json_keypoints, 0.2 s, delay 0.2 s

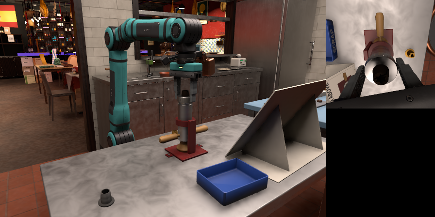R 662 -28 210, 0 -1 -100, -99 -11 0, 59. Base. Camera 1229 -555 380, -77 58 -26, 61 80 -1
{"arm": {"points": [662.6, -26.3, 330.2, 701.9, -23.1, 210.1, 623.0, -31.9, 210.3]}, "base": [0.0, 0.0, 0.000]}

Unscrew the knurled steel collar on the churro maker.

{"arm": {"points": [663.2, -26.3, 330.0, 680.7, 3.7, 210.0, 644.7, -55.7, 210.0]}, "base": [0.0, 0.2, 0.000]}
